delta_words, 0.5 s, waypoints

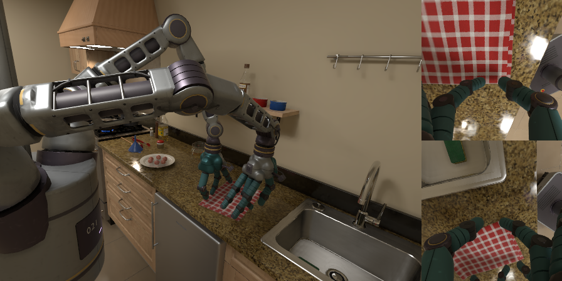R 241 553 856, 0 100 0, -84 0 -55, 35, tips 0 -33 232, 37 155 214, 0 30 234, -37 155 214. L 33 612 1014, 0 100 0, -55 0 -84, 29, tips 0 30 232, 37 -161 209, 0 -27 235, -37 -161 209. Camera 669, 2 31 95, 100 -7 0

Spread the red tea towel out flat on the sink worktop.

R right 0 open 1t500500500i500508493m500500500r500511491 L left 1 down 23 away 2 tipaway 0 close 1t500500500i500496496m500500500r500496496
